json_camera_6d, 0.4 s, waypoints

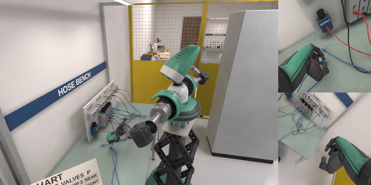R 282 -183 1672, 0 92 40, -100 -3 8, 11, tips 17 29 107, 18 65 108, 7 44 74, -10 41 66, -22 39 59. L -194 379 1206, 3 81 58, 99 6 -15, 1, tips 17 -35 105, 19 -57 108, 7 -45 63, -10 -42 56, -22 -42 51. Base. Camera 886, -1 -92 -40
{"right": {"position": [0.282, -0.183, 1.672], "rotation": [-0.090, 0.397, -0.913, -0.996, -0.033, 0.084], "gripper": 0.011, "thumb": [0.017, 0.029, 0.107], "index": [0.018, 0.065, 0.108], "middle": [0.007, 0.044, 0.074], "ring": [-0.010, 0.041, 0.066], "little": [-0.022, 0.039, 0.059]}, "left": {"position": [-0.194, 0.379, 1.206], "rotation": [0.154, -0.580, 0.800, 0.987, 0.062, -0.145], "gripper": 0.001, "thumb": [0.017, -0.035, 0.105], "index": [0.019, -0.057, 0.108], "middle": [0.007, -0.045, 0.063], "ring": [-0.010, -0.042, 0.056], "little": [-0.022, -0.042, 0.051]}, "base": [0.000, 0.000, 0.000]}

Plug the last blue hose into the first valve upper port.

{"right": {"position": [0.283, -0.183, 1.672], "rotation": [-0.090, 0.397, -0.913, -0.996, -0.033, 0.084], "gripper": 0.010, "thumb": [0.017, 0.028, 0.107], "index": [0.018, 0.065, 0.108], "middle": [0.006, 0.044, 0.074], "ring": [-0.010, 0.040, 0.065], "little": [-0.021, 0.039, 0.058]}, "left": {"position": [-0.192, 0.353, 1.194], "rotation": [0.204, -0.747, 0.633, 0.978, 0.130, -0.161], "gripper": 0.000, "thumb": [0.019, -0.044, 0.102], "index": [0.020, -0.048, 0.103], "middle": [0.007, -0.045, 0.063], "ring": [-0.010, -0.043, 0.056], "little": [-0.021, -0.041, 0.052]}, "base": [0.000, 0.000, 0.000]}
